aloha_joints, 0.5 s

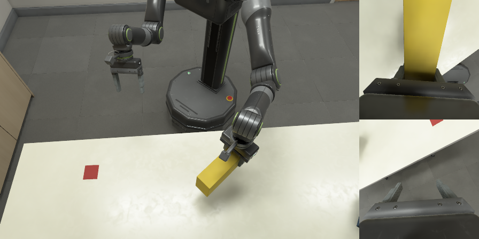R joints 51 -19 80 4 -105 1, 624 66 905, 29 34 -89, 44 -88 -19, 92. L joints 46 47 60 38 -112 -18, 589 535 883, 0 1 -100, -11 -99 -1, 54. Torso joints 629. Camera 978 628 1666, -41 -35 -84, -65 76 0
[0.802, 0.824, 1.049, 0.664, -1.963, -0.307, 0.49, 0.895, -0.327, 1.394, 0.075, -1.831, 0.023, 0.84, 0.629]

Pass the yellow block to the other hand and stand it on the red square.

[0.863, 0.732, 1.041, 0.592, -1.988, -0.613, 0.40, 0.872, -0.302, 1.438, 0.189, -1.744, -0.106, 0.84, 0.629]
